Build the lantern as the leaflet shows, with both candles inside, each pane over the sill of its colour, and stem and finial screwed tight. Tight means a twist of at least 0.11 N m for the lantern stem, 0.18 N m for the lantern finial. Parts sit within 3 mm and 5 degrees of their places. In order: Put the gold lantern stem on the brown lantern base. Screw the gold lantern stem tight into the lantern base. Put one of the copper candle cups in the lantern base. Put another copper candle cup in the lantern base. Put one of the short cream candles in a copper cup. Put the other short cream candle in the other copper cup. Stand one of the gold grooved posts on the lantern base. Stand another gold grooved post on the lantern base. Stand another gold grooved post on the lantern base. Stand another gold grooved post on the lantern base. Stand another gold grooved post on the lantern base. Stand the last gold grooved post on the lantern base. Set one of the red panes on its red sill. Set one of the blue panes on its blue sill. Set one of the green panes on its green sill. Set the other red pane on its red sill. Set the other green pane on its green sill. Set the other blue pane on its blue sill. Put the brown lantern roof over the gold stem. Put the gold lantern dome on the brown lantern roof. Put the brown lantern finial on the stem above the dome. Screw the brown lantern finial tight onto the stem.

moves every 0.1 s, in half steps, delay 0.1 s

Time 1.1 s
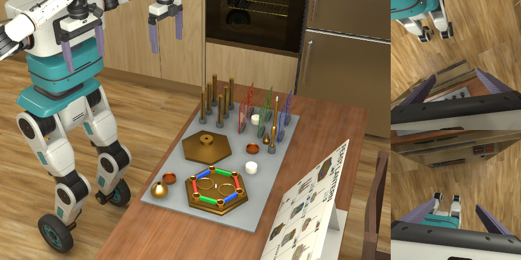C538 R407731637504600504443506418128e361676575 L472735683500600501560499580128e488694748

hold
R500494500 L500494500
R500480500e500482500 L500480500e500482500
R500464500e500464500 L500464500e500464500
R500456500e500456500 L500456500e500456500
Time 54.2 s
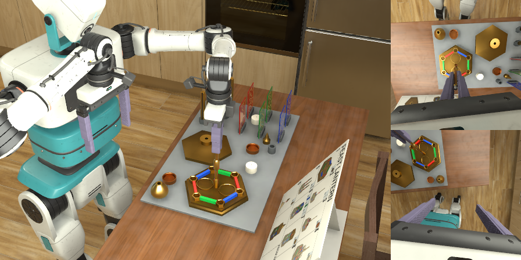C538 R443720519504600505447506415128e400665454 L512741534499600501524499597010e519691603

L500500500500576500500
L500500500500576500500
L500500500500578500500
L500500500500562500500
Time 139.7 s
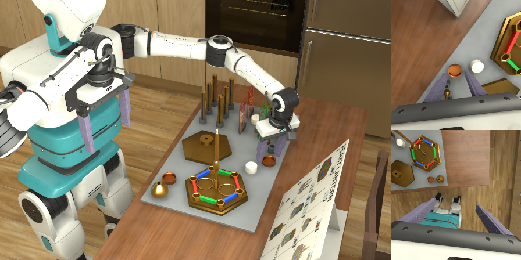C538 R443720519504600504447506415128e400665454 L558778560490598519409499458056e520705610

L502512499
L502514499
L502512499
L502508499
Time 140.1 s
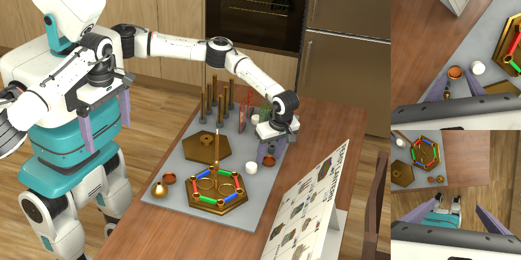C538 R443720519504600505447506415128e400665454 L559781560490598519409499458056e520706610

hold
L500502500
hold
hold
hold
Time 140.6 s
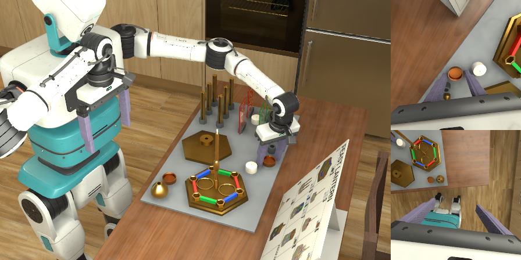C538 R443720519504600505447506415128e400665454 L559782559490598519409499458056e520706609

L500500500500498500496
hold
hold
L500500500500500500496
hold
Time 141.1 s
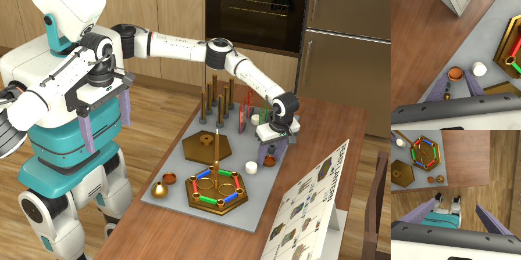C538 R443720519504600504447506415128e400665454 L559782559490598519410499457052e520706609

L500500500500500500496
hold
L500500500500500500496
hold
hold
L500500500500500500506
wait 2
L500496500
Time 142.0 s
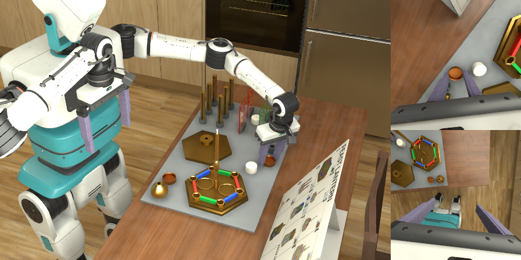C538 R443720519504600505447506415128e400665454 L559782559490598519410500457044e520706609

L502490499
L502480499
L499470498
L495460496500490500500
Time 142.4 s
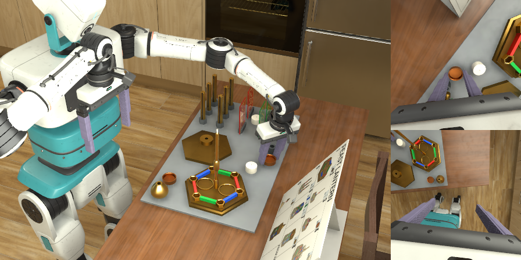C538 R443720519504600505447506415128e400665454 L559780559490598519410499457044e520705609

L489458493501480502500
L478470482501472502500
L467486467500468500500
L461494462500466500500
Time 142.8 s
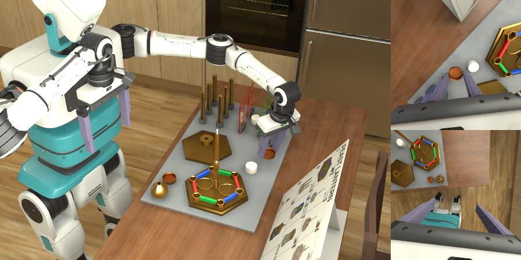C538 R443720519504600504447506415128e400665454 L557772557488598518416499445044e520702609

L459498463500466500500
L462500464500466500500
L463502463500466500500
L462500461500466500500
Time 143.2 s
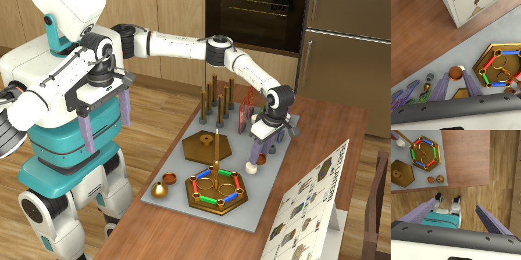C538 R443720519504600504447506415128e400665454 L550771549484598514433500426044e520703607

L461498462498466501500
L461498462498464501500
L461498462500466500500
L461500462500480500500
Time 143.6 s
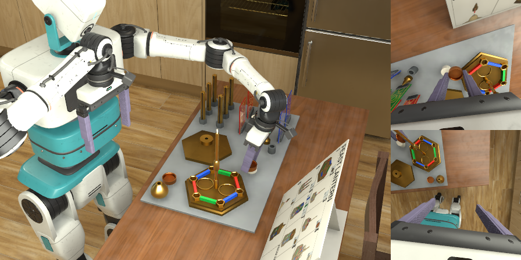C538 R443720519504600505447506415128e400665454 L543771542481598510452499412044e520704605

L461500462
L462500464501498502500
L465500464
L466500463
